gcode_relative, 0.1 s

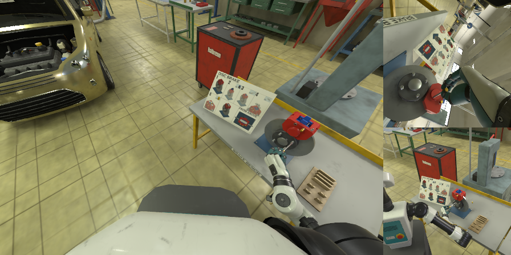R 336 -400 962, 66 -74 -9, 75 66 2, 2, tips 16 39 124, 24 55 125, 6 57 125, -10 43 56, -22 41 51. Base. Camera 64 -1 1508, 59 3 -81, 5 -100 0

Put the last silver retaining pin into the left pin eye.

G91 G1 X13.9 Y0.7 Z12.7 A-0.6 B-0.5 C0.7 S0.0
